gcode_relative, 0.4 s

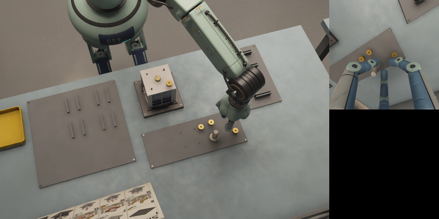R 578 269 89, -1 0 -100, 88 48 -1, 25, tips 0 -20 147, 18 10 146, -18 10 147. Base. Camera 934 -64 1136, -39 12 -91, 29 96 0

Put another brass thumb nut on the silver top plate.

G91 G1 X19.4 Y22.6 Z-33.7 A0.0 B-0.5 C15.9 S24.6
